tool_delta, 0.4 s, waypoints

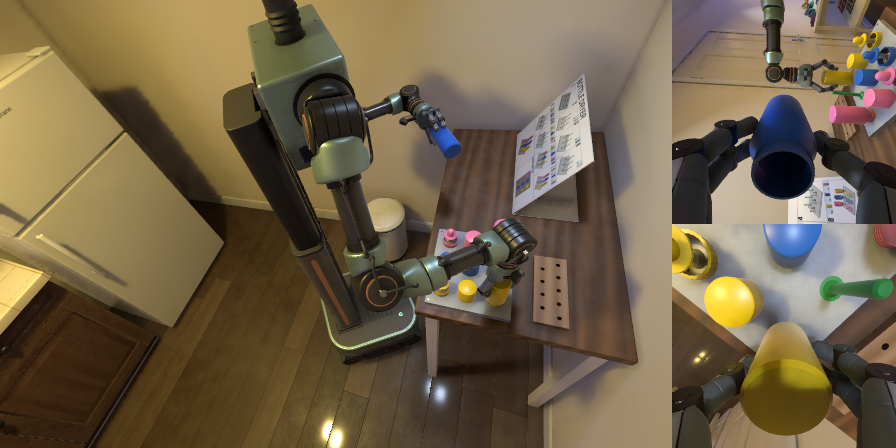R 243 891 409, 1 100 -1, 90 0 44, 48, tips 0 -32 145, 12 32 147, -12 33 146. L 168 696 847, 25 0 -97, 0 100 0, 48, tips 0 33 146, 12 -31 147, -12 -32 147. Base. Camera 994, -18 77 61, 97 23 0

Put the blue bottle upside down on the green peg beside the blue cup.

R500500500500500500505t500497500i500503500m500503500 L500500500500500500485t500483497i500513497m500514497 B500500500
